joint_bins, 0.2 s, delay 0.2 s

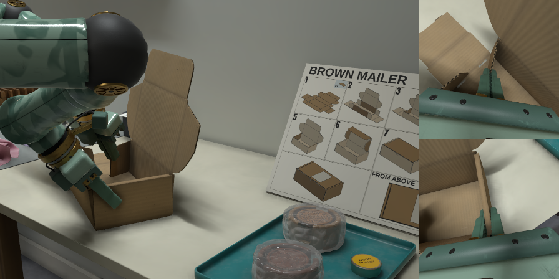R joints 103 19 -120 125 69 -100 152, 463 -67 837, 62 -2 -79, -3 -100 0, 9. L joints 104 26 -113 108 90 -103 153, 535 158 846, 42 32 -85, 54 -84 -5, 2. Torso joints 255. Base. Camera 220 -890 1196, 46 84 -28, 88 -47 0

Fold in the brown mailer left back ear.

128 128 128 128 128 128 128 0 129 113 125 106 148 120 147 0 128 128 128 128
